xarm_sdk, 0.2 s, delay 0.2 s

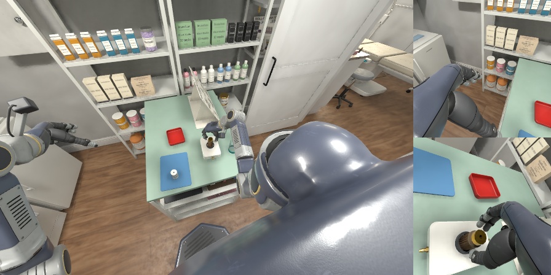R 484 -363 110, 0 0 -100, 87 50 0, 42, tips 15 18 125, 24 75 126, 7 76 125, -10 40 66, -21 39 58. L 560 113 411, 24 -53 -81, -94 -35 -4, 96, tips 15 12 123, 21 -106 124, 4 -106 125, -13 -107 122, -28 -104 102. Base. Head -36 52. Camera 95 -46 760, 50 -37 -79, -59 -81 0
right.set_servo_cartesian([483.6, -363.4, 109.5, -179.9, -0.3, 119.7])
right.set_gripper_position(374)
right.move_thumb(15.0, 18.0, 124.8)
right.move_index(24.0, 74.9, 125.7)
right.move_middle(6.6, 75.5, 125.5)
right.move_ring(-10.0, 40.3, 65.9)
right.move_little(-21.3, 38.7, 58.3)
left.set_servo_cartesian([559.6, 112.8, 411.1, -177.3, -35.7, -70.9])
left.set_gripper_position(850)
left.move_thumb(15.0, 12.0, 123.1)
left.move_index(21.1, -105.6, 124.2)
left.move_middle(4.0, -106.2, 125.3)
left.move_ring(-12.6, -106.9, 121.5)
left.move_little(-28.2, -104.4, 102.2)
base.move(0.0, 0.0, 0.0)
head.move(-36.3, 51.7)

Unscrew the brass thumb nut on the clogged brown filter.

right.set_servo_cartesian([484.7, -362.0, 109.5, -179.8, 0.0, 71.8])
right.set_gripper_position(370)
right.move_thumb(15.2, 18.1, 124.8)
right.move_index(24.0, 74.8, 125.7)
right.move_middle(6.6, 75.6, 125.5)
right.move_ring(-10.1, 40.3, 65.3)
right.move_little(-21.2, 38.7, 58.7)
left.set_servo_cartesian([559.5, 113.2, 411.1, -177.3, -35.6, -70.9])
base.move(0.1, -0.1, 0.0)
head.move(-36.3, 51.6)
